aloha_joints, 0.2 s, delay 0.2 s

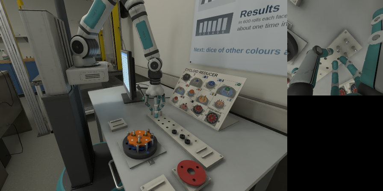R joints 30 33 127 -1 20 -29, 405 -196 86, -1 -1 -100, 100 2 -1, 26, tips 0 -21 147, 113 -37 129, 12 17 147, -13 17 146, -111 -36 131. Torso joints 671. Base. Camera 162 -835 436, 25 90 -37, 96 -28 -3
[0.515, 0.582, 2.222, -0.023, 0.341, -0.514, 0.17, 0.000, -0.021, 0.147, 0.113, -0.037, 0.129, 0.012, 0.017, 0.147, -0.013, 0.017, 0.146, -0.111, -0.036, 0.131, 0.671, 0.000, 0.000, 0.000]

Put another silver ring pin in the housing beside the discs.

[0.487, 0.614, 2.221, -0.002, 0.302, -0.541, 0.17, 0.000, -0.022, 0.147, 0.112, -0.036, 0.129, 0.012, 0.017, 0.147, -0.013, 0.017, 0.146, -0.113, -0.037, 0.129, 0.671, 0.000, 0.000, 0.000]
